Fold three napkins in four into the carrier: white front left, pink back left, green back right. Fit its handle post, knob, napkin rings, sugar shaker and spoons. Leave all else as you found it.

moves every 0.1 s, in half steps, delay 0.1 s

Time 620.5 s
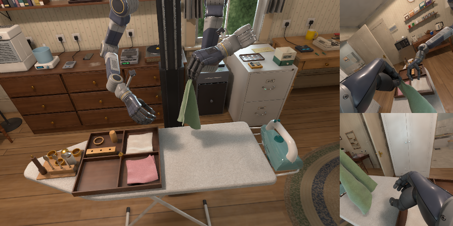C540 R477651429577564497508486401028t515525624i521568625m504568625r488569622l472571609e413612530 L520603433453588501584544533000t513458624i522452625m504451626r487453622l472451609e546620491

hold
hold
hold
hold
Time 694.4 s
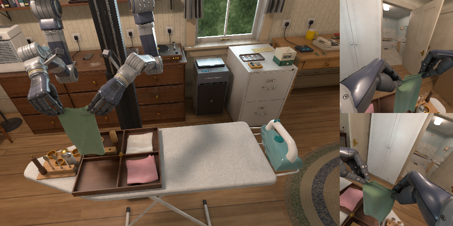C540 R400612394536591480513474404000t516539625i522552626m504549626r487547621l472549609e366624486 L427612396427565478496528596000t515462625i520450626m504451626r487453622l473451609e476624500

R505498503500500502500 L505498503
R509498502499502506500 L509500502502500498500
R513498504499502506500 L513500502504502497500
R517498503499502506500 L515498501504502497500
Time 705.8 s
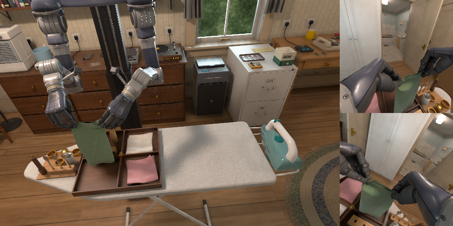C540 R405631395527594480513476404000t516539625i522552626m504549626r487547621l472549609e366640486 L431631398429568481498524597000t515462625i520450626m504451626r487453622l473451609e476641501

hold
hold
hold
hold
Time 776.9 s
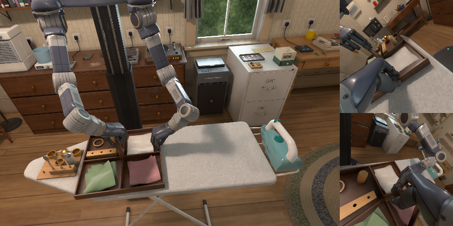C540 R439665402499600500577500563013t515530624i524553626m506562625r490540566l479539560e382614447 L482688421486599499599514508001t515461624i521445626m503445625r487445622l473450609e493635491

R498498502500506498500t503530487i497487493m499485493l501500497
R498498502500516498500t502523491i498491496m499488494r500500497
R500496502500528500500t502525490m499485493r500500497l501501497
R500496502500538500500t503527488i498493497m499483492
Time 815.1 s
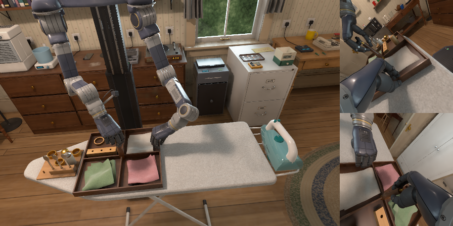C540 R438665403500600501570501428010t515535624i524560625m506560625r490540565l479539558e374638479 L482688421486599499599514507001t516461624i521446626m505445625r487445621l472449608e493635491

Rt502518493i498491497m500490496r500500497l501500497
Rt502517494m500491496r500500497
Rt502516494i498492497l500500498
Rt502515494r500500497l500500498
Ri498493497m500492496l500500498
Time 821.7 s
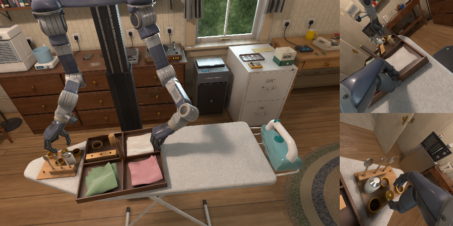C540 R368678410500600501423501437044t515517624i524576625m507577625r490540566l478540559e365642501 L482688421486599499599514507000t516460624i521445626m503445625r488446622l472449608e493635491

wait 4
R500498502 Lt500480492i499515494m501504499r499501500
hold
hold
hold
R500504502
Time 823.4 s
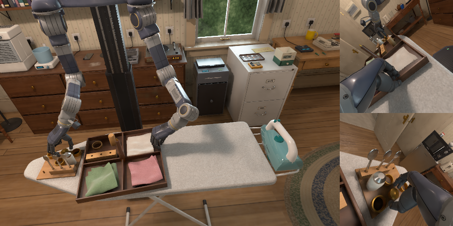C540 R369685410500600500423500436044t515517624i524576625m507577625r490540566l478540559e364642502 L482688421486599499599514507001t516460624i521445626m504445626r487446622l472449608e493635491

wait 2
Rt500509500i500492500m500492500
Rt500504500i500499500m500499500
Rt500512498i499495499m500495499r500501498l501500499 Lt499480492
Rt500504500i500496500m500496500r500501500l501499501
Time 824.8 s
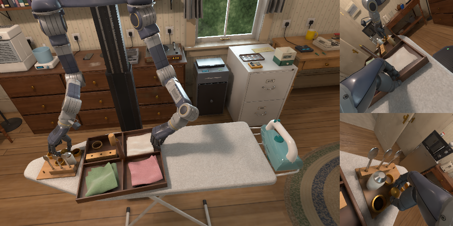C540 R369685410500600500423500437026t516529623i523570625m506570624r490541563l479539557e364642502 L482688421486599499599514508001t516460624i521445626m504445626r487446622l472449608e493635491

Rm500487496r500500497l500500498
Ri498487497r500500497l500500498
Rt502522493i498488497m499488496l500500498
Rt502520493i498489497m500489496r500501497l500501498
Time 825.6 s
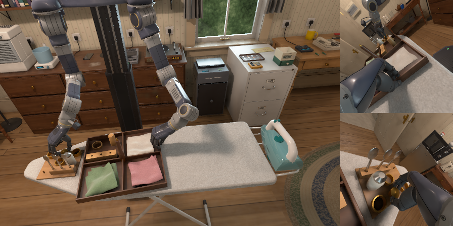C540 R369685410500600500423500437027t515528624i524569625m506570625r490541557l479540552e364642502 L482688421486599499599514508001t516460624i521445626m504445626r487446622l472449608e493635491

Rm499491497r500501499l500501499
R498492502
R498478502t501517495i499492498m500492497r500501499
R498460502
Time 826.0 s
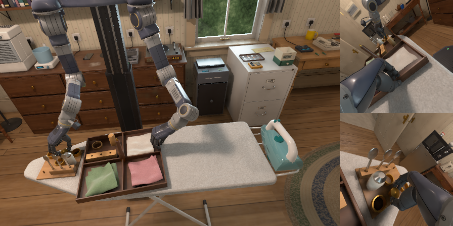C540 R369685410500600500423500436027t515527624i524569625m506570625r490542556l478541551e364642502 L482688421486599499599514508001t516460624i521445626m504445626r487446622l472449608e493635491

R500444500t501516495
R506436501500502500500
R515436501500504500500
R525436501500504500500t501518495i499491498m499491497
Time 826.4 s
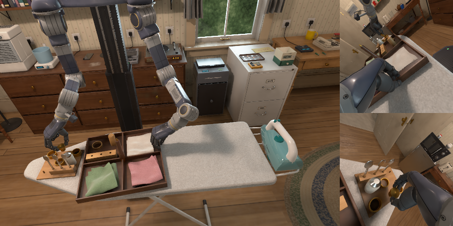C540 R370674410500600500422500437027t515527624i524569625m507570625r490543556l478541551e365642500 L482688421486599499599514508001t516460624i521445626m504445626r487446622l472449608e493635491

R535438501502504500500t502519494
R541444500502504500500i499490498m500490497
R542452498500504500500
R544460497500504500500 Lt498480492m500504498
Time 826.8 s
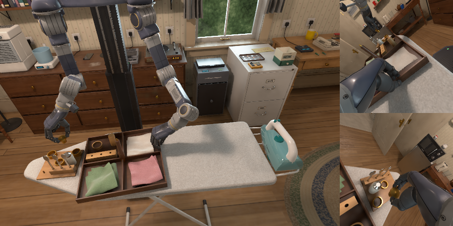C540 R377660410500600500420500440027t515528624i524569625m506570625r490543556l478541551e369641492 L482688421486599499599514507001t516460624i521445626m504445626r487446622l472449608e493635491

R546468497500506500500
R550472496500506500500
R554472493500506500500t501517495i498491497m499491497
R558472493
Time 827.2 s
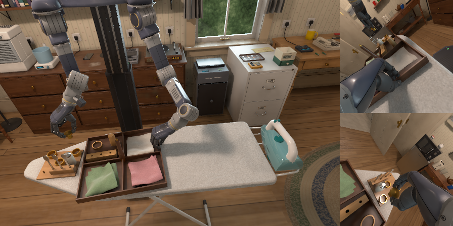C540 R387653409500600500418500443027t516528624i524569625m507570625r490543556l478541551e375639484 L482688421486599499599514507001t515460624i521445626m504445625r487446622l472449608e493635491

R561474490502504500500
R563476488500506498500
R565478487500506498500t501519494i499490498e551472471
R565480489500506500500e559468480
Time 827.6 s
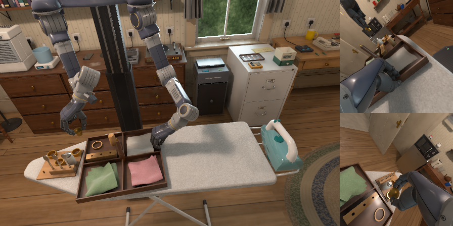C540 R401647406500600500416500446027t515527624i523569625m506569625r490543556l478541551e383634476 L482688421486599499599514507001t515460624i521445626m504445625r487446622l472449608e493635491

R567484489500506500500e560466482
R565486487e553466481
R565488487500504498500
R563492490500506498500
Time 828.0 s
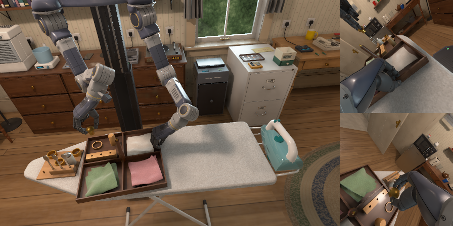C540 R416644403500600500414500450027t515528624i523569625m506570625r490543556l478541551e396627472 L482688421486599499599514507001t515460624i521445626m504445626r487446622l472449608e493635491

R561498490500506500500
R561504488498508500500
R561510490498508498500t502518495
R553512491500508498500
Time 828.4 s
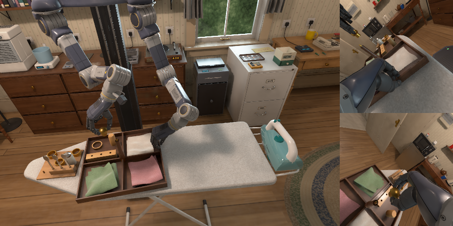C540 R431644400500600500411500455027t515528624i523569625m506570625r490543556l478541551e405619468 L482688421486599499599514507001t515460624i521445626m504445626r487446622l472449608e493635492

R540510494500506498500
R524506497500504498500
R508502500
Rt501517495i499491498
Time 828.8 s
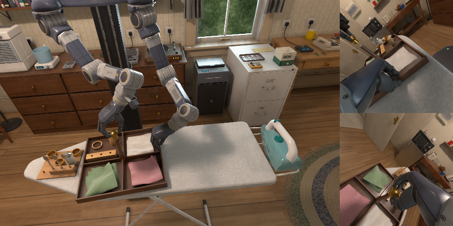C540 R440646399500600500409500459027t515527624i523569625m506569625r490543556l478541551e411611465 L482688421486599499599514507001t515460624i521444626m504445626r487446622l472449608e493635492

hold
hold
Rm500492497
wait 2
R496498503
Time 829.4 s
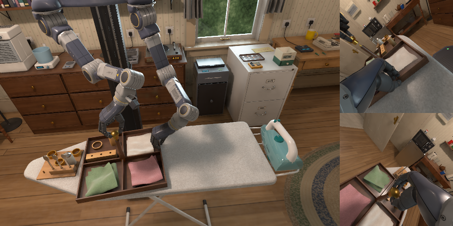C540 R441646399501600500409501459027t515527624i524569625m506569625r490543556l478541551e411611465 L482688421486599499599514508001t515460624i521445626m504445626r487446622l472449608e493635492

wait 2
R496500503
R496502503
R497504505
R497506505
R497506505
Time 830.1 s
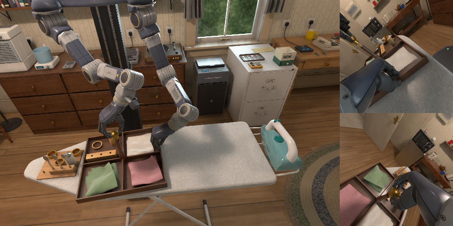C540 R440647399501600500409500459027t515527624i524569625m506569625r490543556l478541551e411612466 L482688421486599499599514508001t515460624i521445626m504445626r487446622l472449608e493635492

R498506502
R498506502
R498506502
R496504503
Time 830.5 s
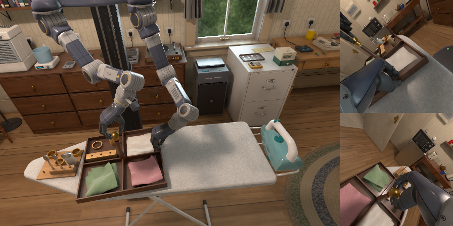C540 R440649399501600500409500459027t515527624i524569625m506569625r490543556l478541551e411612466 L482688421486599499599514508001t515460624i521445626m504445626r487446622l472449608e493635492

R496502503
hold
hold
R498500500
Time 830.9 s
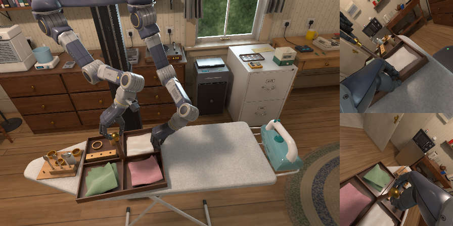C540 R440650399501600500409501459027t515527624i524569625m506569625r490543556l478541551e411612466 L482688421486599499599514508001t515460624i521445626m504445626r487446622l472449608e493635492

hold
R496498503
hold
hold
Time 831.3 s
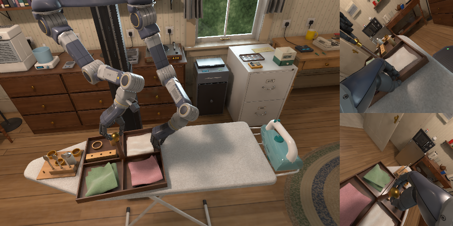C540 R440650399501600500409501459027t515527624i524569625m506569625r490543556l478541551e411612466 L482688421486599499599514508001t515460624i521445626m504445626r487446622l472449608e493635492

hold
R496500503
R496502503
R498504502
R498504502
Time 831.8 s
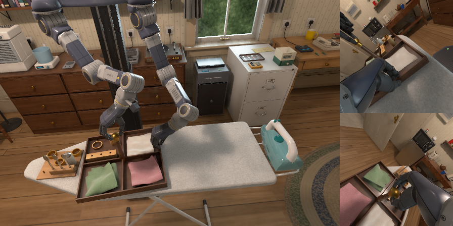C540 R440651399501600500409500459027t515527624i524569625m506569625r490543556l478541551e411613466 L482688421486599499599514508001t515460624i521445626m504445626r487446622l472449608e493635492

R496502503
R496504503
R498506500
hold
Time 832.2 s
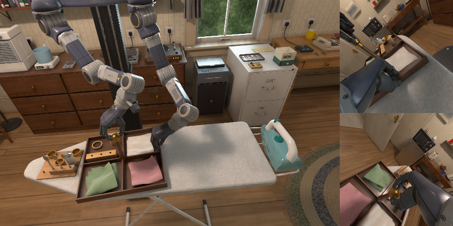C540 R440651399501600500409500459027t515527624i524569625m506569624r490543556l478541551e411613466 L482688421486599499599514508001t515460624i521445626m504445626r487446622l472449608e493635492

R496506503
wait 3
R496506503
R496508503
R496510503t501518495i498490497
hold
R496512503
Rt501520494m500492498
hold
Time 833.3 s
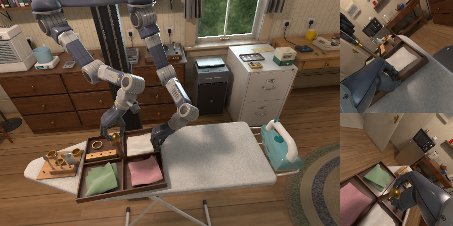C540 R441652399501600499409500459026t515527624i523568625m506569624r490543556l478541551e411612466 L482688421486599499599514508001t515460624i521445626m504445626r487446622l472449608e493635491

Rt502521494m500491498
hold
Ri499489497
R495510503
R495508503
R495504503
R496502503
R496498503
R496496503
R496496503t501520494i499491498m500492498
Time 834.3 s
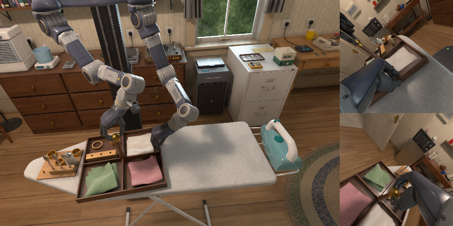C540 R441651399501600500409500459027t515527624i523568625m506569625r490543556l478541551e411613466 L482688421486599499599514507001t515460624i521445626m504445626r487446622l472449608e493635491

R496494503t501519494
hold
Rt501518495m501493498
Rt501517495i499492498
hold
Rt500513497i499494499m500495499
Rt500504499i500498499m500498499
R496498503t500499500i500501500m500501500
Rt500498500i500502500m500502500
Rt500497500i500503500m500504500
Rt500497500i500505500m500504500
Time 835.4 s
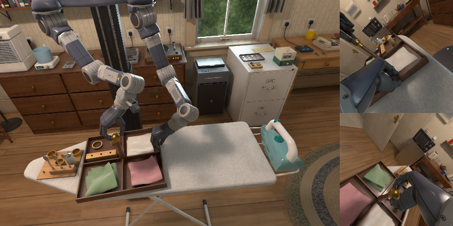C540 R440651399501600500409500459031t515524624i523570625m507570625r490543556l478541551e410613466 L482688421486599499599514508001t515460624i521445626m504445626r487446622l472449608e493635492

Rt500490500i500509500m500508500r500500503l500500503
Ri500507500r500499504l500499503
Rt500494500m499505500r500498507l501498506
Rt500498500r500499504l500499504
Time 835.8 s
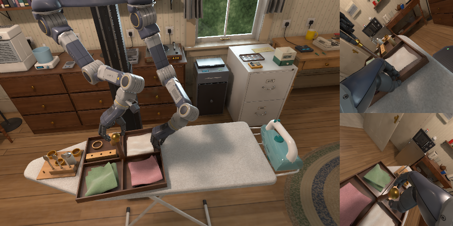C540 R440651399501600500409500459046t515516624i523578625m507578625r490542558l478541553e410613466 L482688421486599499599514508001t515460624i521445626m504445626r487446622l472449608e493635492

Rr500500504l500500503
Rr500500502l500500502
Rr500500502
Rr500500502
Rr500500502l501500501
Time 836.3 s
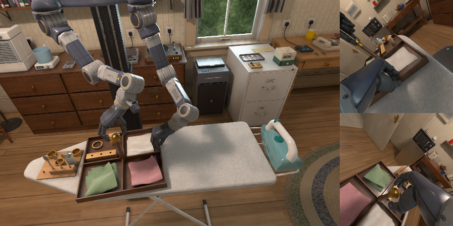C540 R440651399501600500409500459050t515514624i523579625m506580625r490541564l478540558e410613466 L482688421486599499599514508001t515460624i521445626m504445626r487446622l472449608e493635492

hold
Rr500499501
R498494502l500499501
R498478502
R496464503
R489464504500496500500
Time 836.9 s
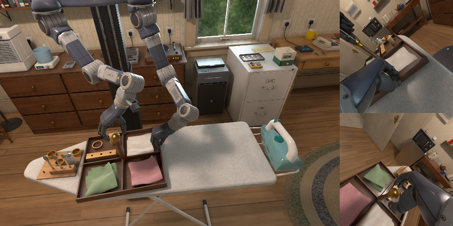C540 R440649399501600500409500459050t515514624i523579625m506580625r490540566l479539559e411612466 L482688421486599499599514507001t515460624i521445626m504445626r487446622l472449608e493635492

R477474507500492502500
R456488515500490502500 Lt499481492i499516493
R437500523500488500500
R426504527500488500500
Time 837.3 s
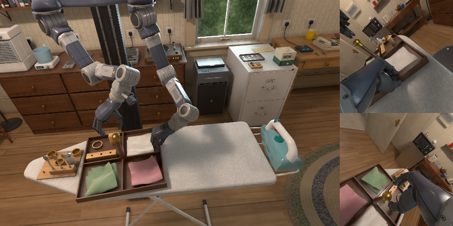C540 R436644400500600500411500454050t515514624i523579625m506580625r490540566l478539560e408616467 L482688421486599499599514507001t515460624i522445626m504445626r487446622l472449608e493635492

R422504526500488500500 Li497515494
R425506523500486500500
R430506518500486500500
R432508516500486502500
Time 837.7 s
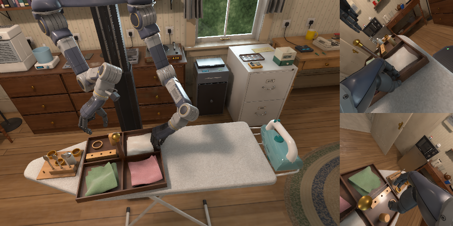C540 R419645405501600500416500445050t515514624i523579625m506580625r490540566l478539560e395628473 L482688421486599499599514508001t515461624i521445626m504445625r487446622l472449608e493635492

R432512518500486502500
R432514518500486500500 Lt500481492i500516493
R430514518500488500500
R430516516500488500500
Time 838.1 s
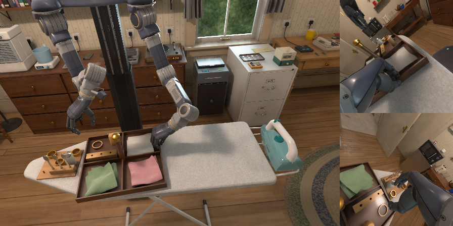C540 R405647409500600500423500436050t515514624i523579625m506580625r490540566l478539560e384635480 L482688421486599499599514507001t515461624i521445626m504445625r487446622l472449608e493635491

R430518516500486500500 Li497514494
R432520516500486500500
R433522513500486500500
R434522509498486500500
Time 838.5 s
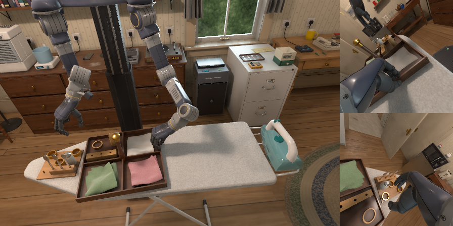C540 R390651411501600500430501429050t515514624i523579625m506580625r490540566l478539560e374640489 L482688421486599499599514508001t515461624i522445626m504445625r487446622l472449608e493635491

R434522507498488500500 Li498516494
R436524507500488500500
R440526504500486500500
R441526500500486500500
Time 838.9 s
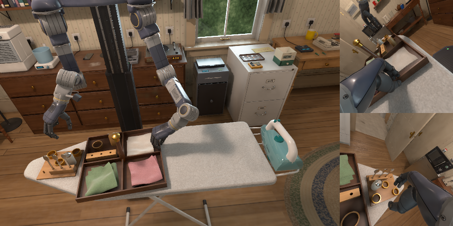C540 R375657413500600500437500422050t515514624i523579625m506580625r490540566l478539560e367642499 L482688421486599499599514507001t515461624i521445626m504445625r487446622l472449608e493635491

R442528497500486500500
R442532493498486500500
R439536492498486500500
R443540491500486500500
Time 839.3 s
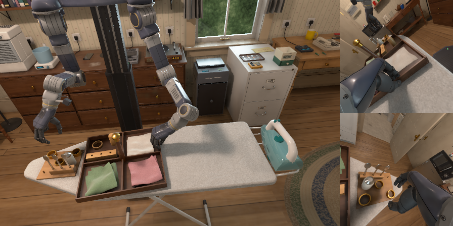C540 R363663411500600500447500415050t515514624i523579625m506580625r490540566l478539560e364642506 L482688421486599499599514507001t515461624i521445626m504445625r487446622l472449608e493635491

R451546491500486500500
R469554496498490500500
R485556499498494500500 Lt501480492i499516493
R496548501
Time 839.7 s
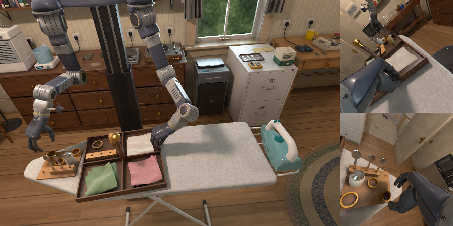C540 R353674409500600500455501411050t515514624i523579625m506580625r490540566l478539560e363642509 L482688421486599499599514507001t515461624i521445626m504445625r487446622l472449608e493635491

R498536502
R500520502
hold
hold
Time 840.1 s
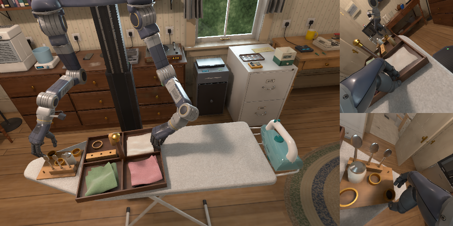C540 R352682409500600500456500410050t515514624i523579625m506580625r490540566l478539560e363641511 L482688421486599499599514507001t515461624i521445626m504445625r487446622l472449608e493635491

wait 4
R500498502
hold
R500500502500498500500
hold
hold
